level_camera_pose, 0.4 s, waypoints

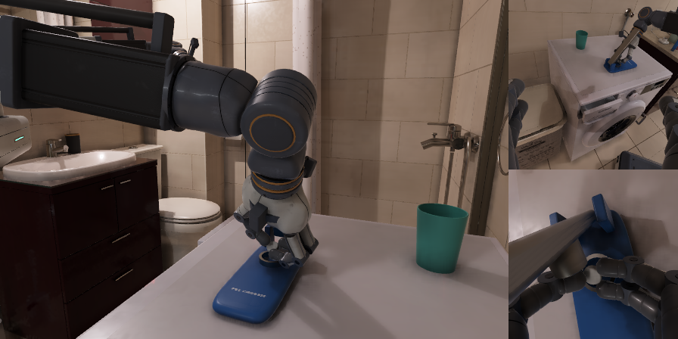R 28 218 458, 1 83 55, 81 32 -50, 8, tips 0 -15 130, 12 11 130, -12 10 131. L -137 -46 943, 53 39 -75, -78 -12 -61, 126, tips 0 75 145, 12 -74 147, -12 -74 147. Camera 1106, 0 21 98, 100 0 0
R507554365501583555581532450008t500500500i500500500m500500500 L466489486553539425422488439126t500500500i500500500m500500500

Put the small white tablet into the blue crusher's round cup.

R507555365501584555581532451000t500503499i500497499m500499499
